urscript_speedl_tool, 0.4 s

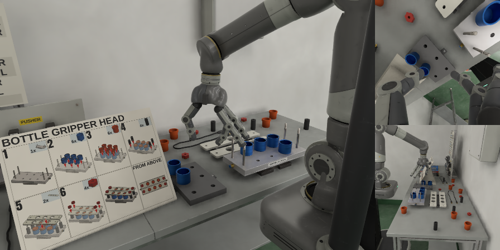R 47 361 836, -9 99 -6, 95 7 -29, 63, tips 0 -44 176, 30 125 157, 0 42 178, -30 120 161. Base. Camera 524, -1 36 93, 100 4 0

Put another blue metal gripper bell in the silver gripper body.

speedl(in_tool([-0.097, -0.100, 0.121, 0.01, 0.00, 0.00]), a=5)
rq_move(148)
set_thumb([0.000, 0.000, 0.000])
set_index([0.000, 0.000, 0.000])
set_middle([0.000, 0.000, 0.000])
set_ring([0.000, 0.007, -0.005])
set_base([0.000, 0.000, 0.000])
